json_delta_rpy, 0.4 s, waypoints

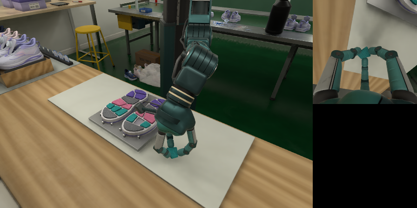R 593 -241 888, 0 0 -100, -49 87 -1, 23, tips 0 -20 153, 17 10 152, -18 11 152. Base. Camera 934 -347 1300, -79 15 -59, 19 98 -1

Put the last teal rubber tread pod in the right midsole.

{"arm": {"position": {"x": -100.3, "y": -46.7, "z": 4.9}, "rotation": {"roll": 0.3, "pitch": 0.3, "yaw": -28.7}, "grip": 0.06, "thumb": {"thumb_x": 0.0, "thumb_y": 5.1, "thumb_z": -1.9}, "index": {"index_x": -6.0, "index_y": -3.0, "index_z": -2.0}, "middle": {"middle_x": 7.0, "middle_y": -5.0, "middle_z": -3.0}}}
